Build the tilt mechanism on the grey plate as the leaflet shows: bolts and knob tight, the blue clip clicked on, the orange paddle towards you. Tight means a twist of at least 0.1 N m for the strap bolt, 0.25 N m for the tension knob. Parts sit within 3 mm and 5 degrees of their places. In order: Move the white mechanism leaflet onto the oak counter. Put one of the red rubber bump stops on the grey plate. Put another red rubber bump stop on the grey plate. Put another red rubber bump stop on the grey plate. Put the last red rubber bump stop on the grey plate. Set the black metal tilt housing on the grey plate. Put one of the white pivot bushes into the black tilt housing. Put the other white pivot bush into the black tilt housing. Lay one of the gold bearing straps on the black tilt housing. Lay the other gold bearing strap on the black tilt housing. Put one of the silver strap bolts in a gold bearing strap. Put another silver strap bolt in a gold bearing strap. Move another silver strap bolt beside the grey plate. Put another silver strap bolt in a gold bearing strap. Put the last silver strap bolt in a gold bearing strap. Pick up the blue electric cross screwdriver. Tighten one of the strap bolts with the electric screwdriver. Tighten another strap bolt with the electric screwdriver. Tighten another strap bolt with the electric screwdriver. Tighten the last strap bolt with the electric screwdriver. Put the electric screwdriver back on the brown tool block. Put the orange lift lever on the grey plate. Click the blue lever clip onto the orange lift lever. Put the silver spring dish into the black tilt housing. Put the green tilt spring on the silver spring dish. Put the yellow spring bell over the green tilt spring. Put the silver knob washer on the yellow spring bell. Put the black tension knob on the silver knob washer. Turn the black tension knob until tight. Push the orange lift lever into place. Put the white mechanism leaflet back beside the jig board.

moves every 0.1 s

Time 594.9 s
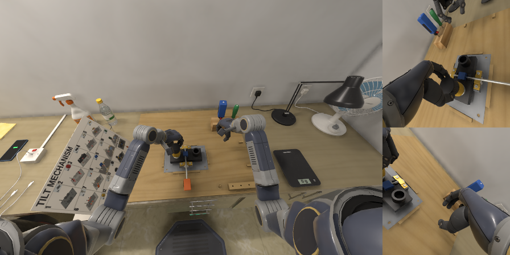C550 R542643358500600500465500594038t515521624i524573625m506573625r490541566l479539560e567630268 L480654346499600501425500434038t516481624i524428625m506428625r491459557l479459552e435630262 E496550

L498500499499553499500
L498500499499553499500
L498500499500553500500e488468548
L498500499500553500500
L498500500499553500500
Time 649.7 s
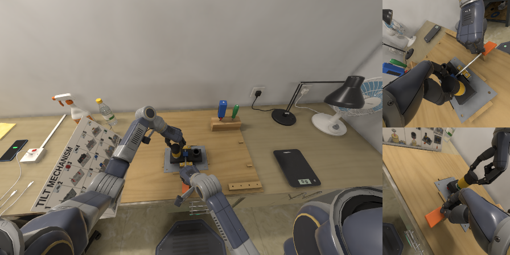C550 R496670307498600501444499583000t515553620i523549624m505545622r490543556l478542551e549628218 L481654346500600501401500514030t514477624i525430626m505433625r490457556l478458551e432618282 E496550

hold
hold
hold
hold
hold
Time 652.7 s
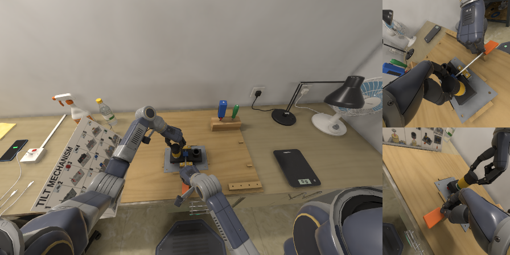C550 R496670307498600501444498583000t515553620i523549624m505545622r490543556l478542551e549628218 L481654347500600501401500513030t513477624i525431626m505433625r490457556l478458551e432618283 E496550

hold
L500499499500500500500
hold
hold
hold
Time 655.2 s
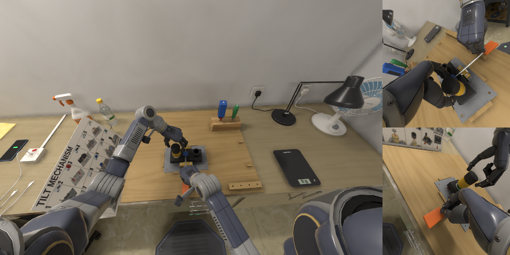C550 R496669307498600501444499583000t515553620i523549624m506545622r490543556l478542551e549628219 L481653347500600500401500513058t515490624i524416626m506416625r490460566l479461559e432618284 E496550

R500491499 L499479496499501501500
R501492499 L500480498
R501495500 L501487499
hold
hold
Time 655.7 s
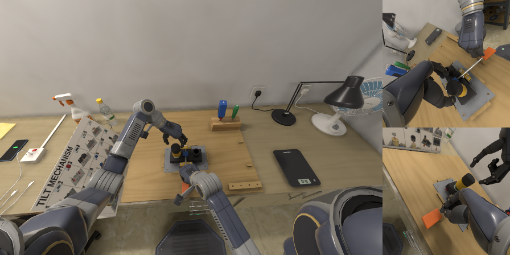C550 R496666308498600501444499583000t515553620i523550624m505544622r490543556l478542551e549629219 L481645346499600499401499514058t515490624i524416626m506416625r490460566l479461559e432616285 E496550

hold
R500499496500493500500t501496502i500501500m501504502r500500501
R499500493500486500500t500483504i501511501m501516504r500499502l500499501
R500500493501483500500t500467505i501521502m501530504r500498505l500499504
R500500493501483500500t499460505i500526502m501533504r500498509l501498505
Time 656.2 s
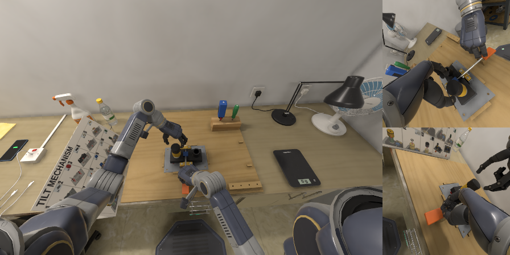C550 R495667305498600501429498570010t516538623i525564626m506562624r490541559l478541554e550629220 L481645346499600499401499514058t515490624i524416626m506416625r490460566l479461559e432616285 E496550

R500500492500484499500t498465505i500519501
R499500492500484499500t499486500i499510499l500500502
R500500492500483500500r500500502l500500502
R500500492499483500500
R500500493499484500500l500500502
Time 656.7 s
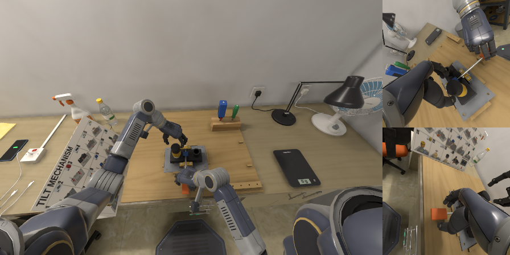C550 R495667302499600500410499544049t515515625i524579625m507578625r490541566l478540558e552630224 L481645346499600499401499514058t515490624i524416626m506416625r490460566l479461559e432616285 E496550

R499500493500484500500
R499500492500483500500
R500500492500483499500l501499501
R500501492500484499500
R500501493500484500500
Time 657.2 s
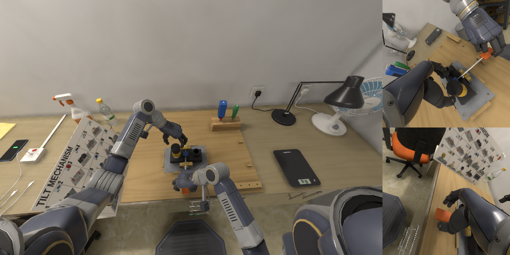C550 R495667298500600500401500515049t515515625i524579625m507578625r490541566l479539559e554632229 L481645346499600499401499514058t515490624i524416626m506416625r490460566l479461559e432616285 E496550

R500500493500483500500
R500500493500484500500
R500500495500491500500
hold
hold
R500503502
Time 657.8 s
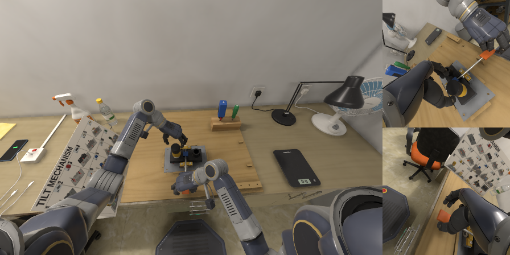C550 R495667296499600501400499497049t515515625i524579625m507578625r490541566l479539559e554633233 L481645346499600499401499514058t515490624i524416626m506416625r490460566l479461559e432616285 E496550

R500507504499500499500
R500509505
R500509504
R500509502500501500500
R500508499
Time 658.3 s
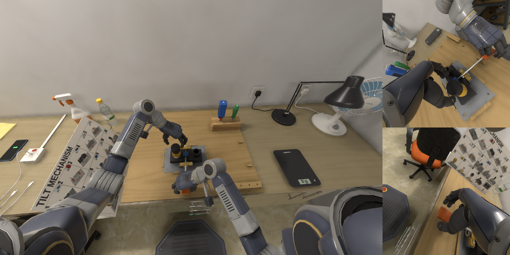C550 R494672298500600499400500497049t515515625i524579625m507578625r490541566l479539559e554633236 L481645346499600499401499514058t515490624i524416626m506416625r490460566l479461559e432616285 E496550

hold
hold
hold
Rt500505500i500495500m500495500
hold
Rt500505500i500495500m500495500
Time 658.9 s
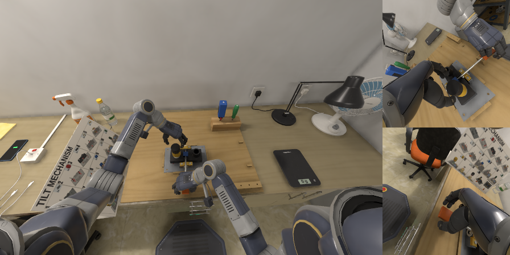C550 R494673298500600499400500497042t515518625i524575625m507575625r490541566l479539559e554633235 L481645346499600499401499514058t515490624i524416626m506416625r490460566l479461559e432616285 E496550

Rt500505500i500495500m500495500
Rt500504500i500495500m500495500
Rt500505500i500495500m500495500
Rt500505500i500495500m500495500
Rt500505500i500495500m500495500
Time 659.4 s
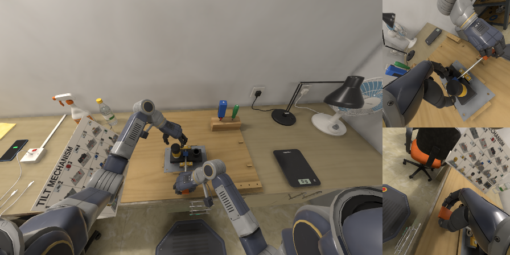C550 R494673298500600499400500497030t515524625i524569626m507568626r490541566l479539559e554633235 L481645346499600499401499514058t515490624i524416626m506416625r490460566l479461559e432616285 E496550

Rt500501500i500495500m500494500
Rt500503499i500499499m500499499
Rt501509498i500497499m500496498r500500499l500500499
Rt501514497i499495499m499495498r500500497l500500497
Rt501514497i499493499m499493498l501500497
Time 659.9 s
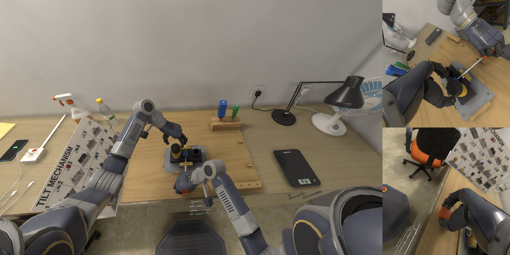C550 R494673298500600499400500497025t515526624i524566625m507566625r490541565l479539558e554633235 L481645346499600499401499514058t515490624i524416626m506416625r490460566l479461559e432616285 E496550

Rr500500497
Rm500494498r500500497l501501498
Rl500500498
Rt501513497i499494498r500500497l500500498
R502501500r500500497l500500498
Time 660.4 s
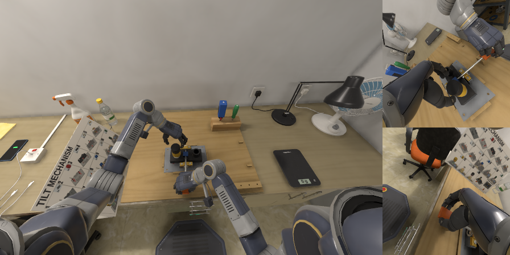C550 R494673298500600499400500497025t515526625i524566626m506566625r490540561l479539555e554633235 L481645346499600499401499514058t515490624i524416626m506416625r490460566l479461559e432616285 E496550

R503501500500498500500
R504501500r500501497l500501498
R505500500500498500500
R505500500500497500500
R503500501r500501499l500501499
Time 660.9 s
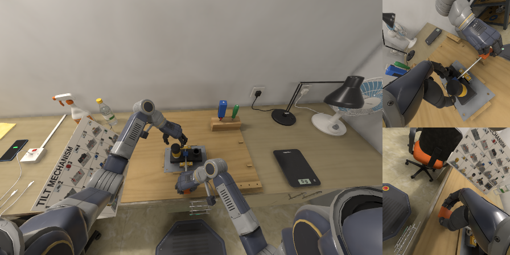C550 R496673298500600499400500494023t515528624i523565625m506566625r490541557l479540552e554633236 L481645346499600499401499514058t515490624i524416626m506416625r490460566l479461559e432616285 E496550

R502500503
R501500504r499501499l500501499
R500500504
R500501504l500501500
R500501504
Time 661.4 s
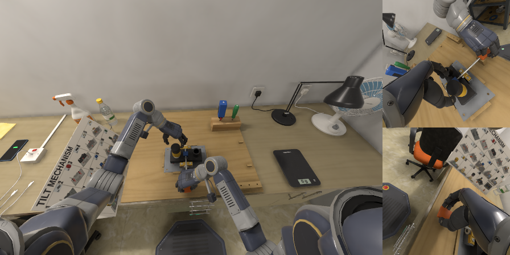C550 R497673301500600499400500493023t516527624i523565625m506566625r490543556l478542551e555634239 L481645346499600499401499514058t515490624i524416626m506416625r490460566l478461559e432616286 E496550

R500500498r500501500
hold
hold
hold
R500501499
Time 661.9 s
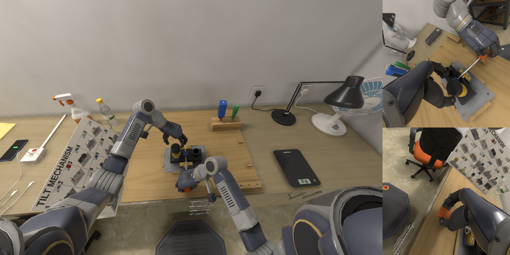C550 R497673300500600499400500493023t515527624i523565625m506566625r490543556l478542551e555634238 L481645346499600499401499514058t515490624i524416626m506416625r490460566l479461559e432616285 E496550

hold
hold
hold
hold
hold
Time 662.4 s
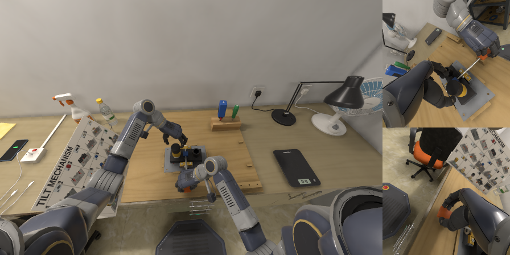C550 R496672300500600499400500493024t515527624i523566625m506566625r490543556l478542551e555634238 L481645346499600499401499514058t515490624i524416626m506416625r490460566l479461559e432616286 E496550

hold
hold
hold
hold
hold
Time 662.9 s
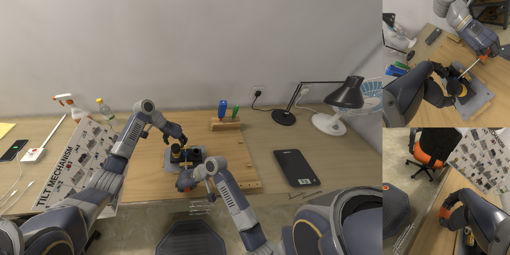C550 R496672300500600499400500493025t515527625i523566625m506566625r490543556l477542551e555634238 L481645346499600499401499514058t515490624i524416626m506416625r490460566l478461559e432616285 E496550

hold
hold
hold
hold
R501502500
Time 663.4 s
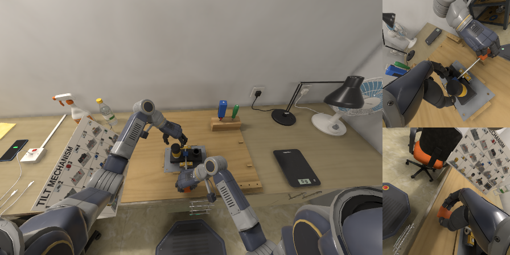C550 R496672300500600500400500493024t515528624i523566625m506566625r490543556l477542551e555634238 L481645346499600499401499514058t515490624i524416626m506416625r490460566l478461559e432616285 E496550

R501502501
R501502503
R501501499
hold
hold
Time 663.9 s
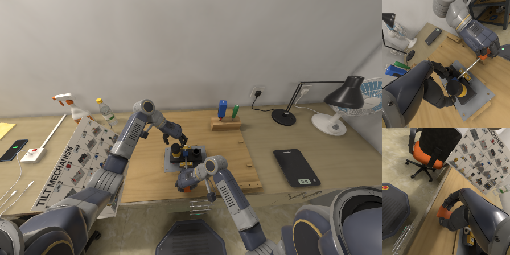C550 R496672301500600500400500493025t515527624i523567625m506567625r490543556l477542551e555634239 L481645346499600499401499514058t515490624i524416626m506416625r490460566l478461559e432616285 E496550

hold
hold
hold
hold
hold
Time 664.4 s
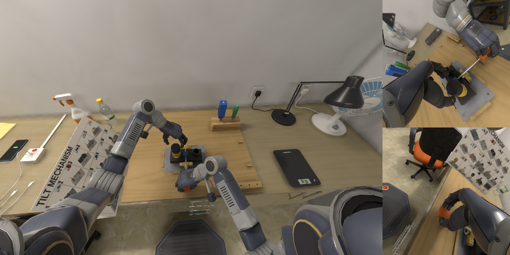C550 R496672301500600500400500493024t515527624i523566625m506567625r490543556l477542551e555634239 L481645346499600499401499514058t515490624i524416626m506416625r490460566l478461559e432616285 E496550

hold
hold
hold
hold
hold
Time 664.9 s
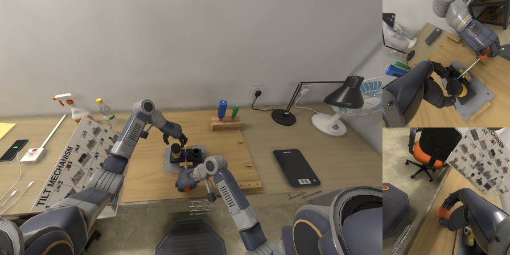C550 R496672301500600500400500493025t515527624i523566625m506567625r490543556l477542551e555634239 L481645346499600499401499514058t515490624i524416626m506416625r490460566l478461559e432616286 E496550

hold
hold
hold
hold
hold
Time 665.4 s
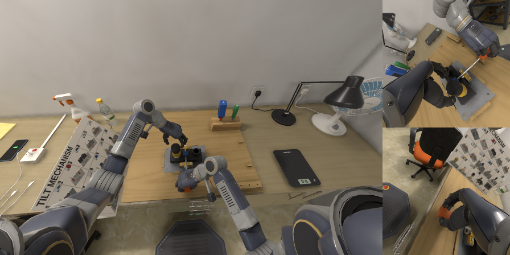C550 R496672300501600499400500493023t515528624i523566625m506566625r490543556l478542551e555634239 L481645346499600499401499514058t515490624i524416626m506416625r490460566l479461559e432616285 E496550

hold
R501501501
R501501503t501511497i500495499
R501501504t500510497m500495498
R501501504t500509498
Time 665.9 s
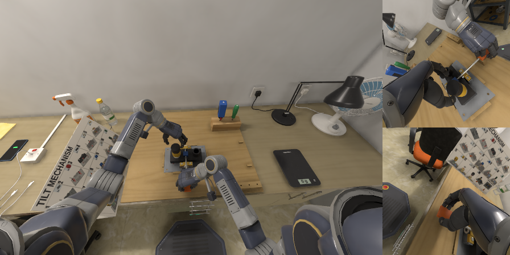C550 R497673302500600499400500493024t515527624i524566625m506566625r490543556l478542551e555634240 L481645346499600499401499514058t515490624i524416626m506416625r490460566l479461559e432616285 E496550

Ri499496499
Rm500495499
hold
Rt501509498
R500502499r500499500l501499500
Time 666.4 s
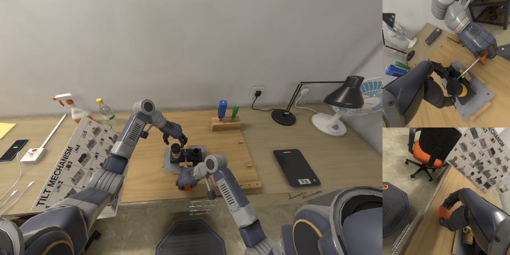C550 R497673302500600500400500493025t515527624i523566625m507567626r490543556l477542551e555634240 L481645346499600499401499514058t515490624i524416626m506416625r490460566l478461559e432616285 E496550

hold
hold
Ri500496499r500500501
Rl501500501
hold
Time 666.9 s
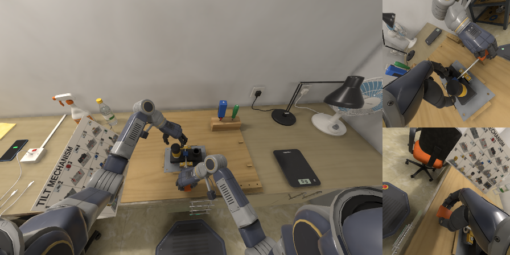C550 R497673302500600499400500493024t515527624i524566625m507566626r490542557l478541552e555634240 L481645346499600499401499514058t515490624i524416626m506416625r490460566l479461559e432616285 E496550

Rt500504499i500498499m500498499
Rt500501500i500499500m500501500r500499501l500499501
Rt500497500i500503500m500504500r500499502l500499502
Rt500492500i500509500m500509500r500499504l501499503
Rt500490500i500511500m500511500r500499505l501499504
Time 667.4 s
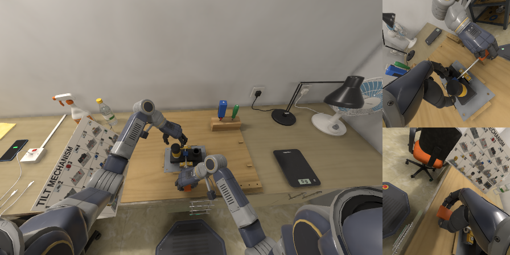C550 R497673302501600499400500493038t515520625i524573625m507573626r490541560l478540555e555634240 L481645346499600499401499514058t515490624i524416626m506416625r490460566l479461559e432616285 E496550

Rr500499505l501499504
Rt500496500m499504500r500499503l500500504
Rr500500502l500500502
Rr500500502
Rl501500501
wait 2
R501499499
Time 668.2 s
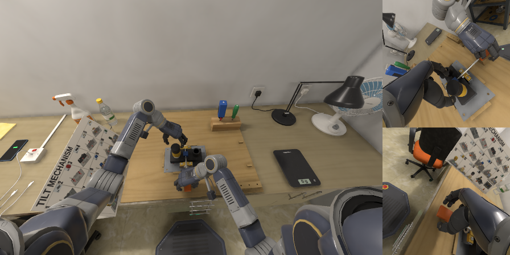C550 R497673302500600499400500493050t515514625i524579625m506580626r490540566l479539560e555634240 L481645346499600499401499514058t515490624i524416626m506416625r490460566l479461559e432616285 E496550

R501498498
R500496496
R500494495501499500500
R500492494
R500490493
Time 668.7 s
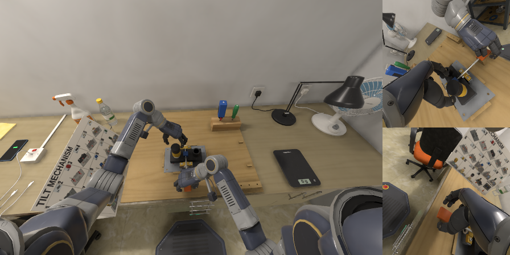C550 R497671301500600500400500492050t515514625i524579625m506580626r490540566l479539560e555634239 L481645346499600499401499514058t515490624i524416626m506416625r490460566l479461559e432616285 E496550

R496491491
R490495488
R486499487
R485501487
R487503490
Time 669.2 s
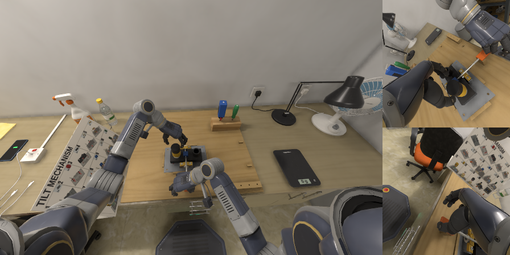C550 R491669295501600500400501492050t515514625i524579625m506580626r490540566l479539560e555633237 L481645346499600499401499514058t515490624i524416626m506416625r490460566l479461559e432616285 E496550

R492507493
R497510496
R499511498
R500508499
hold
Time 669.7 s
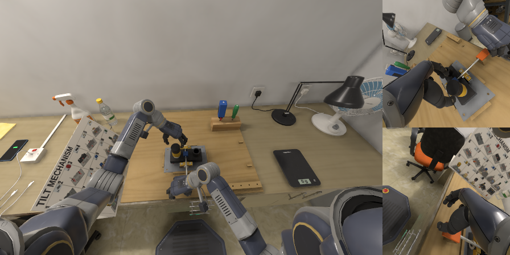C550 R489673293500600500400500492050t515514625i524579625m506580626r490540566l479539560e555633235 L481645346499600499401499514058t515490624i524416626m506416625r490460566l479461559e432616285 E496550

hold
hold
R501500501
R501499502
R500499503
R499499503
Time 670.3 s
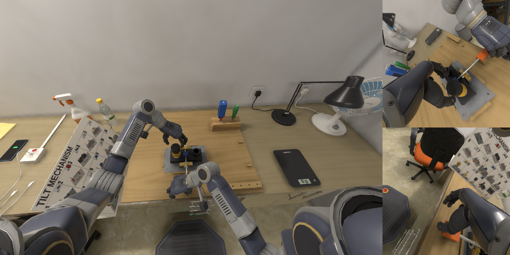C550 R489673294500600500400500492050t515514625i524579625m506580626r490540566l479539560e555633236 L481645346499600499401499514058t515490624i524416626m506416625r490460566l479461559e432616285 E496550

R499499502
R499499502
hold
hold
hold
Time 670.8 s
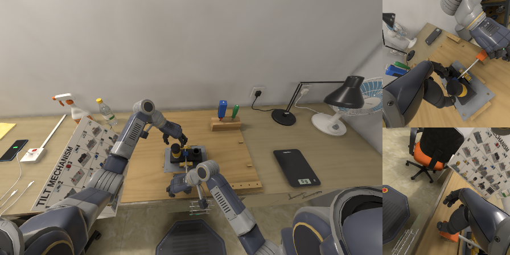C550 R489673296500600500400500492050t515514625i524579625m506580626r490540566l479539560e555634238 L481645346499600499401499514058t515490624i524416626m506416625r490460566l478461559e432616285 E496550

hold
hold
hold
hold
hold
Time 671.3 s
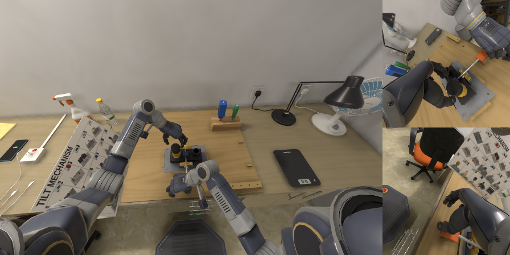C550 R489673296500600500400500492050t515514625i524579625m506580626r490540566l479539560e555634238 L481645346499600499401499514058t515490624i524416626m506416625r490460566l478461559e432616285 E496550

hold
hold
hold
hold
hold
